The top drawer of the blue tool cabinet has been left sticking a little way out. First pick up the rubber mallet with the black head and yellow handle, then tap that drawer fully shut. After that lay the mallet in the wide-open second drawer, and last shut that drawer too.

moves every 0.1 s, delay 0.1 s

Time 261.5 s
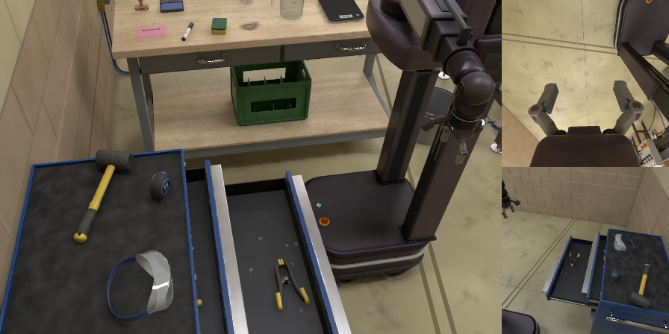C546 R625710472499600501485499599070e625661497

hold
R500502500
R500507500e500507500
R500514500e500514500
R500521500e500519500
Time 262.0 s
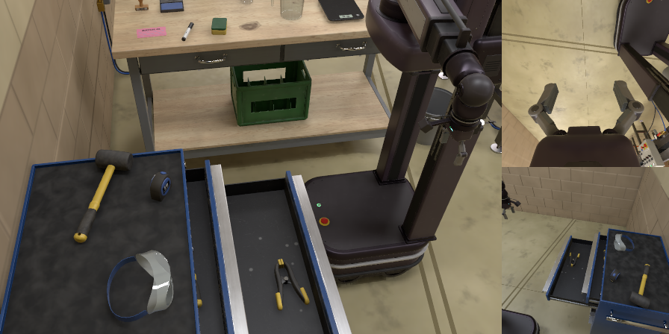C546 R625712473499600501485499599070e625663497

R500527500e500522500
R500530500e500522500
R500528500e500522500
R499528500e500522500
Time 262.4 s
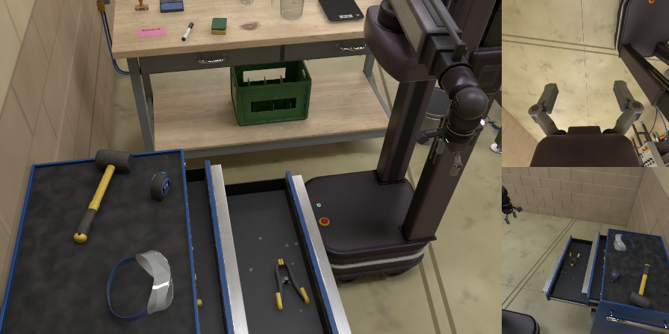C546 R625722472499600501485499599070e625672497

R499529500e500522500
R500529500e500522500
R500528500e500522500
R500529500e500522500
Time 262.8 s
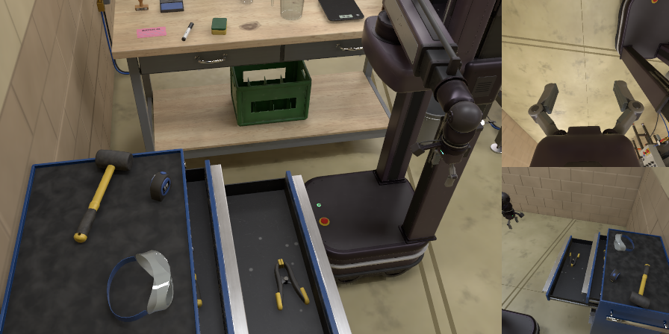C546 R625732472499600501484499599070e625682497

R500528500e500522500
R500525500e500522500
R500519500e500519500
R500510500e500510500
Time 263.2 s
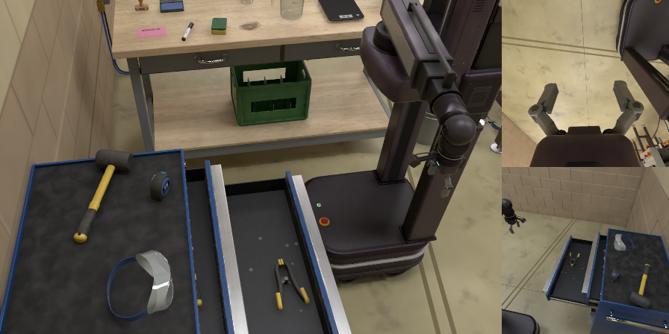C546 R625742472499600501485499599070e625692497

hold
hold
R487500502500498500485
R472500503500496500500
